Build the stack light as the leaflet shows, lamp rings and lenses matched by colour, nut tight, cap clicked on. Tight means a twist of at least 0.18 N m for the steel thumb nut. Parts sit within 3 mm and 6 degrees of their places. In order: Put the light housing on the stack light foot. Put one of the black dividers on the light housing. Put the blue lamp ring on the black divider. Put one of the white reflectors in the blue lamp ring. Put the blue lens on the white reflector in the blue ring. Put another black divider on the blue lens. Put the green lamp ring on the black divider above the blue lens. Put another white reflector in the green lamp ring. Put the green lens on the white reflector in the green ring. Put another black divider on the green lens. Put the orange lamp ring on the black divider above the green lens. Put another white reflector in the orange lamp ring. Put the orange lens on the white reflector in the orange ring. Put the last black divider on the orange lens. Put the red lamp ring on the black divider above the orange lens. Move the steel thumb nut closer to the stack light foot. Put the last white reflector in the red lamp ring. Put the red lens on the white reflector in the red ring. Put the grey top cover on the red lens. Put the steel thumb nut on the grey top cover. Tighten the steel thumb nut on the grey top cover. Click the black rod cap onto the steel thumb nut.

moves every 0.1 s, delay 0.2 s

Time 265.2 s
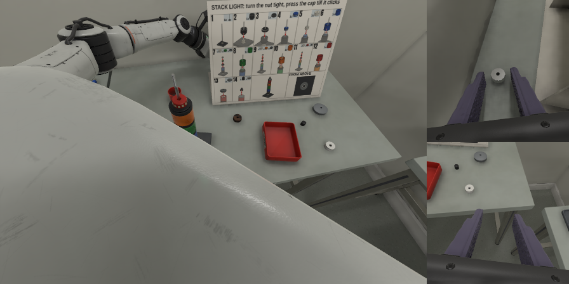C560 R614579275504570571600499495051e609528150 L523614425571562534542501409042e436553339 E535560

L504501502
L502500501
hold
hold
hold
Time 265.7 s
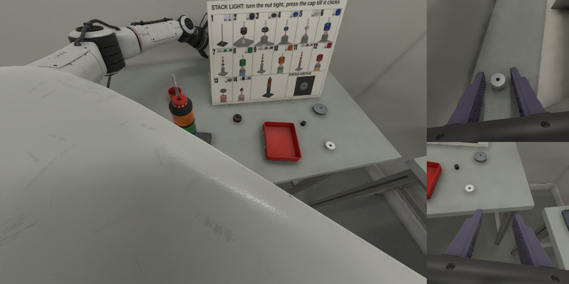C560 R614579275504570571600499495051e610528150 L525615426571562534543501410042e439554340 E535560

L500500500500500500495
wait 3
L500500500500500500495
hold
L500500500500500500495
hold
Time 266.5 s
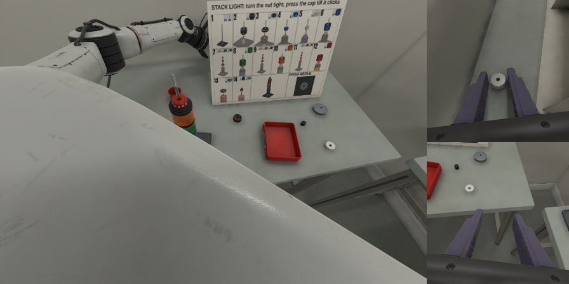C560 R614579275504570571600499495051e610528150 L525615426571562534543501410032e439554340 E535560

L500500500500500500495
hold
L500500500500500500495
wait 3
R499501501500502502500 L500495500
R498502503500505505500 L499490499
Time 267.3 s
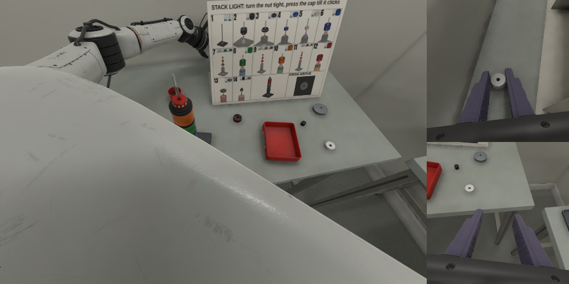C560 R614579275504570571600499495051e610528150 L525615426571562534543501410025e439554340 E535560

R497502505499508507500 L494486497
R496503506499511509500 L487487494e480487499
R495504508499512511500 L480490491
R495505508499513512500 L476492489
R495504509499514512500 L475495487
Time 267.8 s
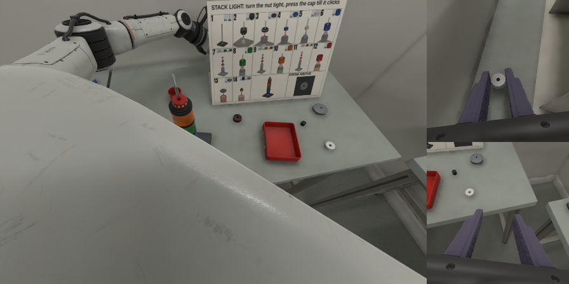C560 R613581277505572569597512481051e612531154 L521610424571562535543502410025e430549339 E535560

R495504509499514512500 L475494487
R495504509499514512500 L475493487500500500500
R495504508499514513500 L476493487
R494504508499514513500 L476493487
R494504509499514512500 L476493487
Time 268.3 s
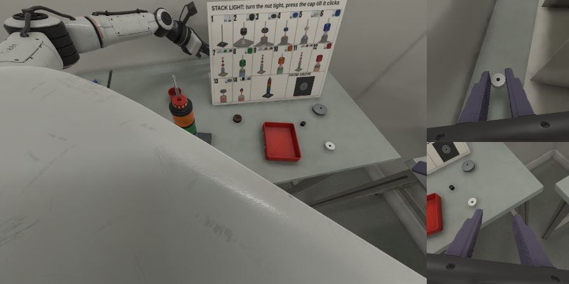C560 R611583282506574567586531458051e616536160 L508606418571562535543502410025e416546335 E535560

R494504509499514512500 L476492487
R495505508499514512500 L476491487
R495504508499515512500 L476491487
R495504509499515512500 L477491488
R495504509499514511500 L477490488
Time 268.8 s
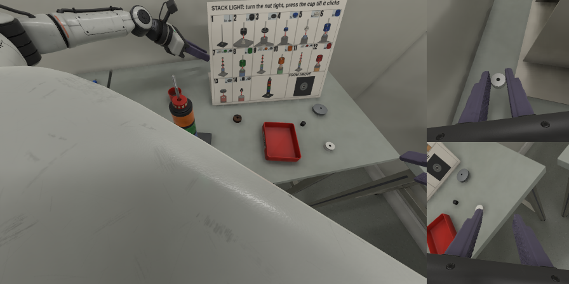C560 R608585287506577564558549435051e620544170 L493602410571562535543502410025e401541326 E535560

R495504509499514511500 L476490487
R495504509499515511500 L476491485
R496504509499515511500 L477493485
R496504509499515511500 L478493484500500500500
R496504509500515511500 L479494482
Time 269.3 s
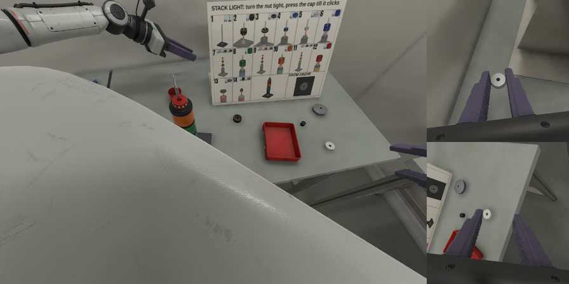C560 R606587293506580560526557422051e622549179 L480597402571562535543502410025e390536316 E535560

R496504508500515511500 L479495481499499500500
R496504508499515511500 L479496480e485491478
R496504509499515510500e501506517 L480497479500499500500e486492477
R495504509499515510500e500504517 L482498479
R495503509499516511500 L483499478500499500500
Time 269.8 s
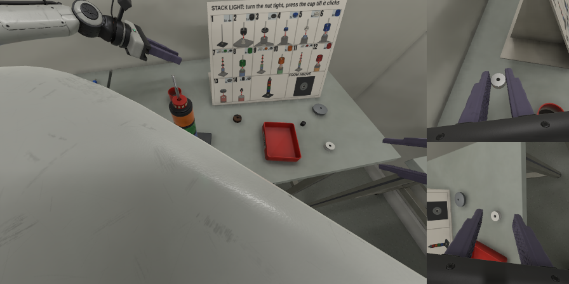C560 R604589297506581558493558419051e622553186 L469593393570562536545501411025e383530307 E535560

R496505509499516511500 L483500477
R497504509499515510500 L484500477500499500500
R496504509499515510500 L484500477
R496504509499516510500 L484501477499499500500
R496504509500516509500 L484501477499499500500
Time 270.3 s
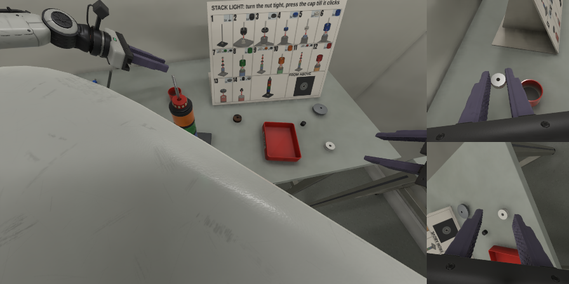C560 R602592302506584554455550426051e621557197 L458593379569562538547502412025e376524291 E535560

R497504509500516509500 L485500477500499500500
R496505509499516510500 L485501476500499500500
R497505509499516509500 L484502476
R497504509499516509500 L484503477500499499500
R496504508499516509500 L486508477
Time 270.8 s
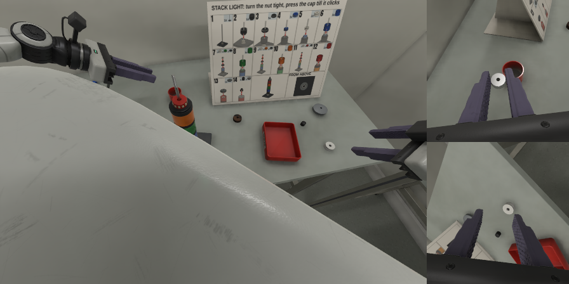C560 R600595307506586551426538445051e619561205 L449594366568562540549502413025e373522275 E535560

R497504508500516509500 L488513479499499500500
R497505508499516509500 L492519483
R496505509499516509500 L496524486
R497505509499516509500 L498525490
R497506508499516509500 L500523493
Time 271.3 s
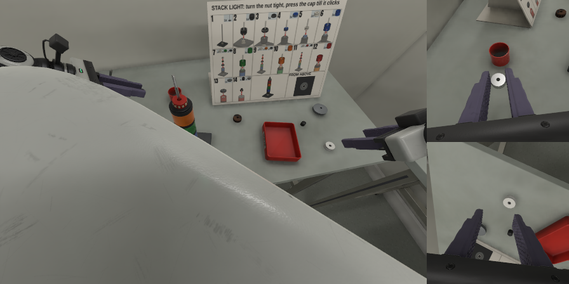C560 R599598311506588547407522471051e617564213 L443601355568561541551501414025e372525265 E535560

R497509508499516508500 L501520495
R497512508499516508500 L500517496
R497517507500514508500 L500513497
R498521506500512506500 L500509497
R499523504500507504500
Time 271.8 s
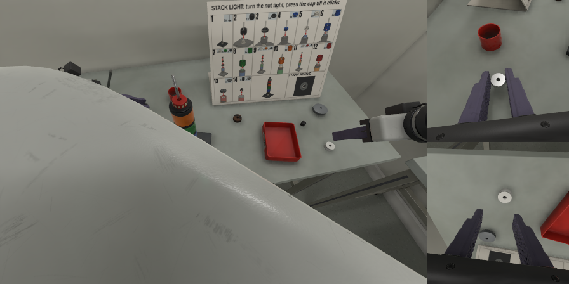C560 R597603315505590544400505501051e613569218 L443612352568561540551501414025e371531265 E535560

R499522502
R500517500
R500512499 L500500500
R500506500
hold
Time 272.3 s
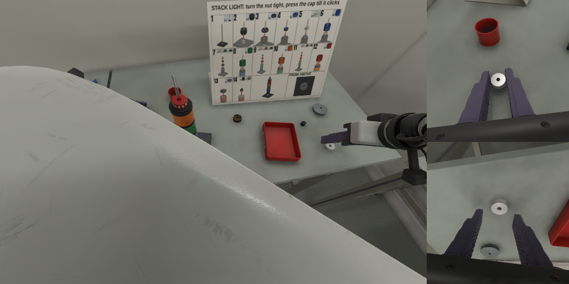C560 R596615316504590543400500509051e611573217 L443614351567562540551501414025e371531265 E535560

hold
hold
R500501500
R500502500 L500501500
R499504500 L500502500
R499504500 L500502501
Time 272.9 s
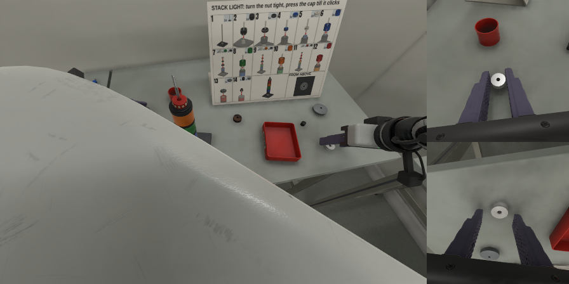C560 R596616316504590544400500509051e611573217 L443614351568562540551501414025e371531265 E535560

R499504501 L500502501
R500504501 L500502500
R500503501 L500502499
R500501500 L500502499
L500502500
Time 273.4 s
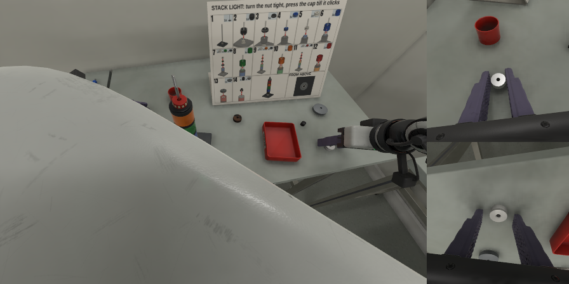C560 R596618316504590544400500509051e610574217 L443615351568562540551501414025e371532266 E535560

L500502500
L500500500
hold
hold
hold
hold
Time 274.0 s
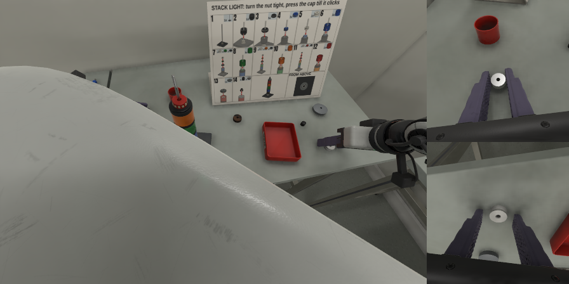C560 R596618316504590544400500509051e610574217 L443615351568562540551501414025e371532266 E535560

hold
R500500500500500500496 L500500500500500500525
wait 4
R500500500500500500496
hold
R500500500500500500496
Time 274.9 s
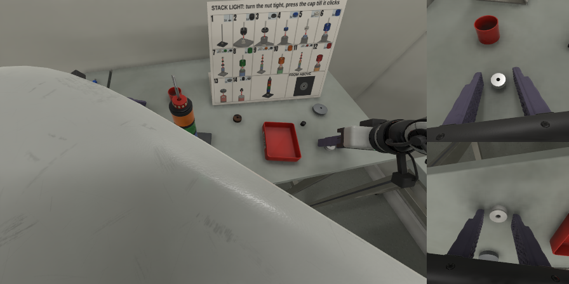C560 R596618316504590543400500509043e610574217 L443615351568562540551501414050e371532266 E535560

hold
R500500500500500500496
hold
R500500500500500500496
hold
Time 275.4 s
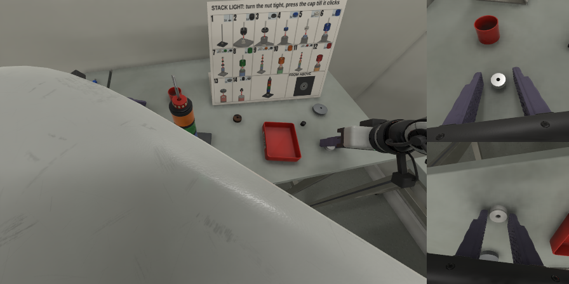C560 R596618316504590543400500509035e610574217 L443615351568562540551501414050e371532266 E535560

R500500500500500500496
hold
R500500500500500500496
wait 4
R500495500e500493500 L500496500
R499489500500499500500 L500491500500500501500
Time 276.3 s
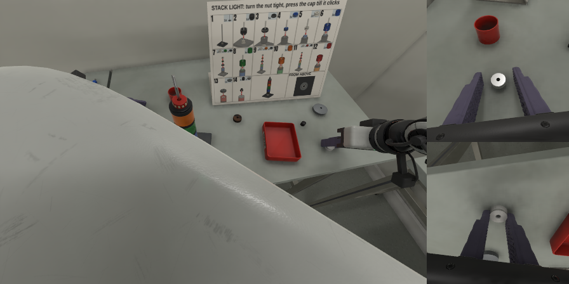C560 R596618316504590543400500509027e610574217 L443615351568562540551501414050e371532266 E535560

R500482500500498500500 L500487500500501501500
R500477500500498500500 L500483500499502501525
R499472499500497500500 L502479502499502502500
R498471498500496500500 L505479504499503502500
R496471495500494500500 L510483508499504502500
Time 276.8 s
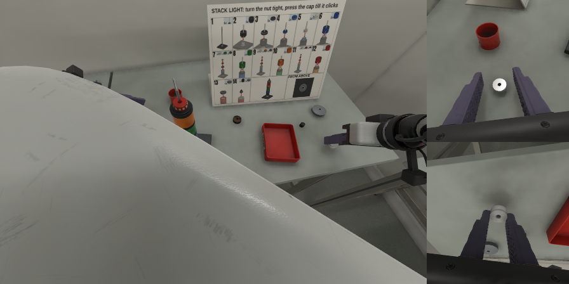C560 R596611316503590544400500506026e612570218 L443610351567563539549501413050e372527266 E535560

R493471493500493500496 L513489513499504502500
R492472491499492500500 L516494515499505502500
R491473489499491500500 L518498515499505502500
R490474487500491500500 L519500515499505502500
R490474486500491501500 L518500516499505502500
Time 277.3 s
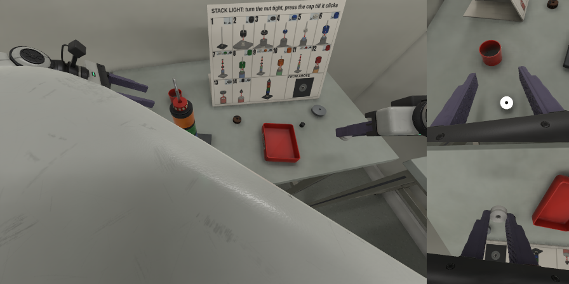C560 R593595313498590544400501493027e615564219 L450603357567567532542501409075e373523278 E535560

R490475486499490501500 L517502515499505502500
R490475486499490500500 L517505514500504502500
R490475486500491500500 L517509513500504502500
R490474487500490500500e505485499 L516513510500503501500
R489475487499490500500e507480498 L514516507500502501500
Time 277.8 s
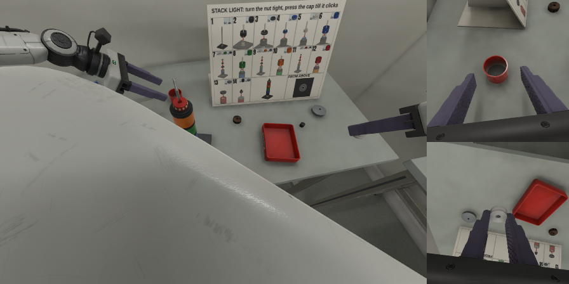C560 R587580305490590542403500475027e618558218 L460605365567570524533501406075e377526293 E535560

R489475486500490500500e508477496 L511517505500502501500
R490477486500491501500e507478494 L509515503
R491478488500492501500e504481497 L507512502
R493481490499493501500e503483498 L505510501
R494485491499494500500e504483496 L503507501500501500500
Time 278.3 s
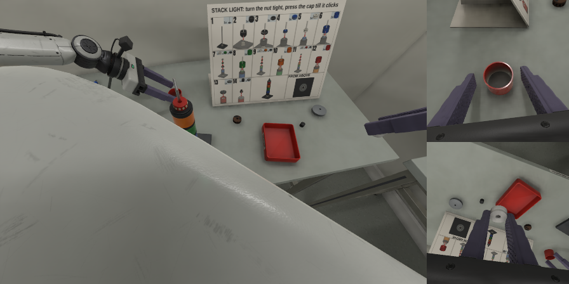C560 R581568298483590540408501460027e621548216 L466613368567571521529501404075e380529301 E535560

R495489493500496500500 L502504501
R497492496500497500500 L500501500
R498496498
hold
R500500500
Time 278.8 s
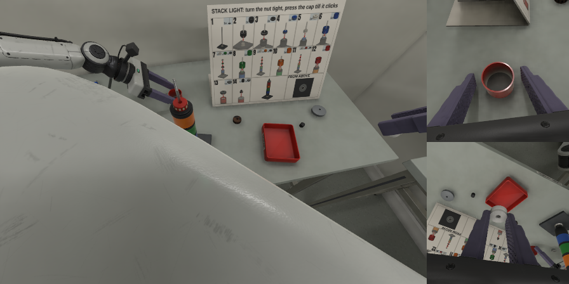C560 R578560294479590538413500451027e622541216 L468616369567571521528501404075e381530303 E535560

hold
L500500500500500500497
hold
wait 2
L500500500500500500497
hold
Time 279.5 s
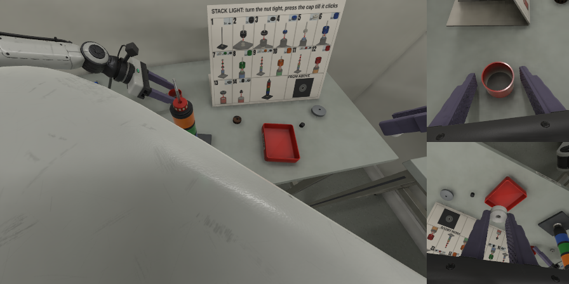C560 R578560294479590538413500451027e622541216 L468616369567571521528501404072e381530303 E535560

L500500500500500500497
hold
L500500500500500500497
hold
L500500500500500500497
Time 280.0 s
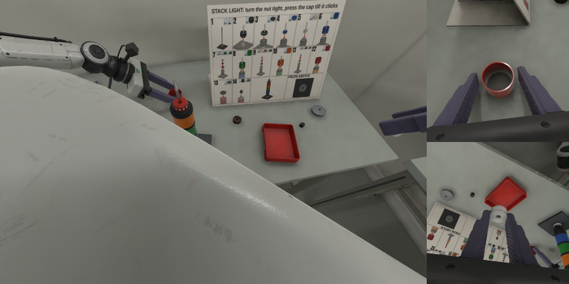C560 R578560294479590538413500451027e622541216 L468616369567571521528501404066e381530303 E535560

hold
L500500500500500500497
hold
L500500500500500500497
hold
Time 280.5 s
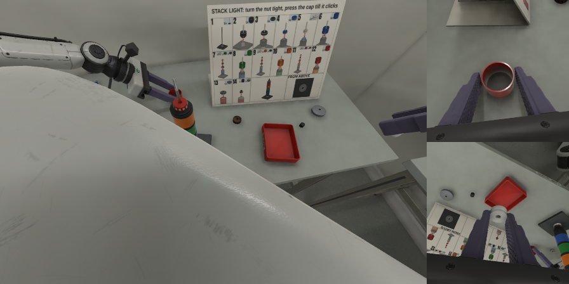C560 R578560294479590538413500451027e622541216 L468616369567571521528501404057e381530303 E535560

L500500500500500500497
hold
L500500500500500500497
hold
L500500500500500500497
hold
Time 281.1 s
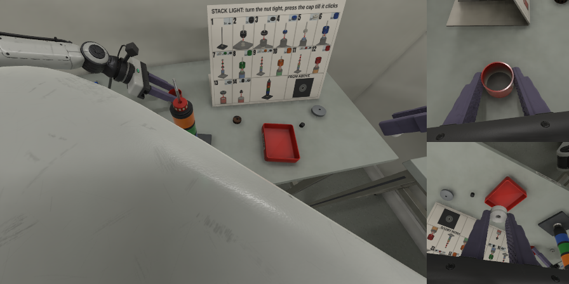C560 R578560294479590538413500451027e622541216 L468616369567571521528501404049e381530303 E535560

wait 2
L500494500
L500486500
L500478500
L501472499
L500468498
L498465495
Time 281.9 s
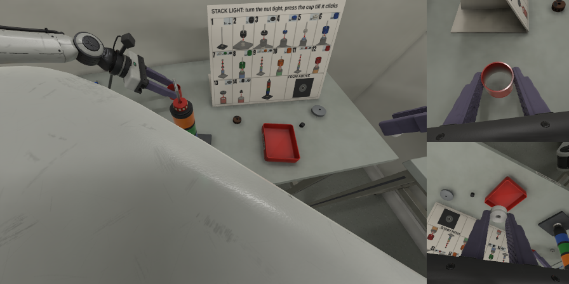C560 R578560294479590538413500451027e622541216 L468607369567571521528501404049e380528300 E535560

L496465491500502499500
L494467487500503499500
L492469484500504500500
L490471481500505500500
L489471479500505500500
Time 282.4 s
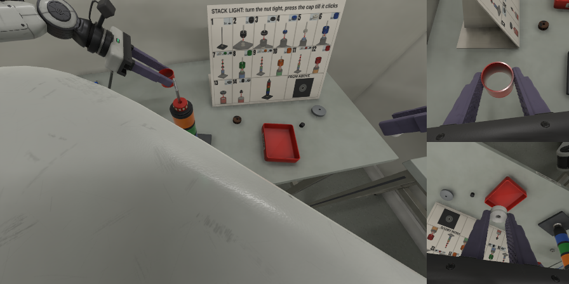C560 R578560294479590538413500451027e622541216 L465588363568571519525502403049e376524290 E535560

L489472479500505500500
L490472479499505499500
L490473478499504499500
L489474480500504500500
L490476482500504500500
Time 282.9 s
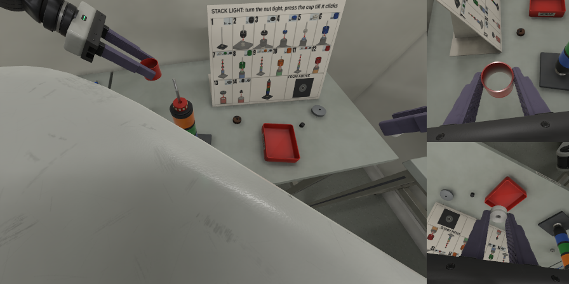C560 R578560294479590538413500451027e622541216 L459573351569571513517501401049e373522277 E535560

L493480484499504500500
L494484487500504500500
L495488491
L496491494
L499495497499501499500
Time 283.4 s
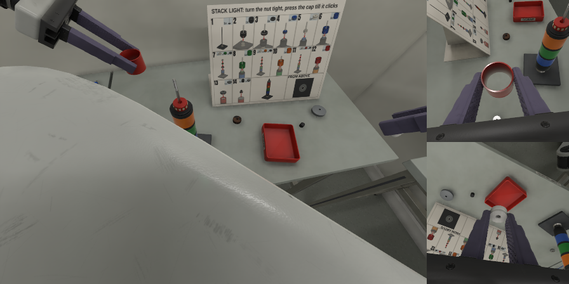C560 R578560294479590538413500451027e622541216 L454562343570571509510502401049e372522271 E535560

L500498499
hold
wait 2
L501500501 B500500501
B500500502
R499500501500499500500 L501500500 B500500503
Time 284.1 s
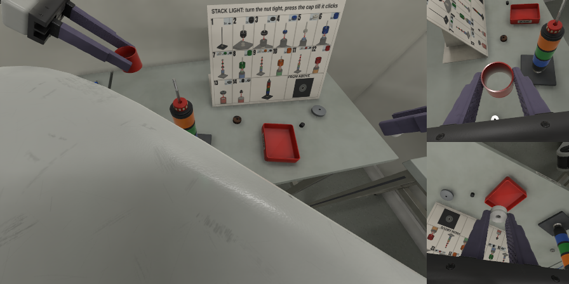C560 R578560294479590538413500451027e622541216 L454561342571571508510501400049e372522270 E535560

R498500502 L502500500500501500500 B500500505
R498500502 L504500501 B500500507
R498500502 L504501502 B500500508
R499500502501499500500 L505500502500501500500 B500500509
R499500502 L507500501500502500500 B500500511
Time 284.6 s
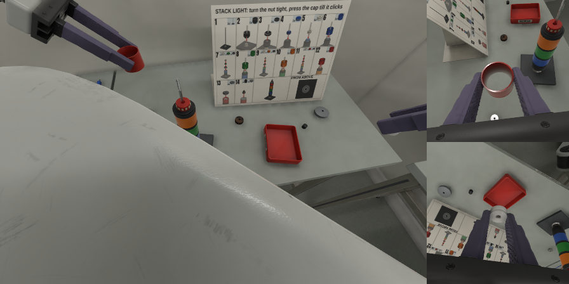C560 R577560295478590537414500450027e622541217 L455561343571571507509501400049e372522272 E535560

R498500502 L508500502500502500500 B500500512
R498500502 L508500503500502500500 B500500513
R499500502500499500500 L510500503500502500500 B500500515
R498500502 L511500502500503500500 B500500516
L512500503500503500500 B500500517
